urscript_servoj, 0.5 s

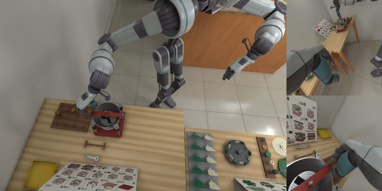R joints -37 24 74 124 25 -96 61, 43 -809 186, 0 -1 -100, -21 -98 1, 14, tips 20 40 153, 34 75 154, 9 75 154. L joints 76 52 -75 133 85 -60 -15, 414 23 225, -2 -2 -100, 2 100 -2, 23, tips 21 -28 153, 22 -88 154, 9 -54 93. Torso joints 546. Base. Camera 552 -855 1113, -36 34 -87, 64 77 3
servoj([-0.6409, 0.4267, 1.2975, 2.1647, 0.4362, -1.6784, 1.0631]) # right
rq_move(224) # right
set_thumb([0.020, 0.040, 0.153]) # right
set_index([0.034, 0.075, 0.154]) # right
set_middle([0.009, 0.075, 0.154]) # right
servoj([1.3316, 0.9036, -1.3126, 2.3174, 1.4836, -1.0394, -0.2612]) # left
rq_move(205) # left
set_thumb([0.021, -0.028, 0.153]) # left
set_index([0.022, -0.088, 0.154]) # left
set_middle([0.009, -0.054, 0.093]) # left
set_torso([0.546])
set_base([0.000, 0.000, 0.0000])

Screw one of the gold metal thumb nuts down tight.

servoj([-0.7855, 0.3775, 1.3769, 2.0951, 0.8436, -1.2768, 0.4481]) # right
rq_move(215) # right
set_thumb([0.021, 0.038, 0.153]) # right
set_index([0.034, 0.077, 0.154]) # right
set_middle([0.009, 0.078, 0.154]) # right
servoj([1.3320, 0.9013, -1.3131, 2.3148, 1.4839, -1.0402, -0.2613]) # left
set_index([0.022, -0.089, 0.154]) # left
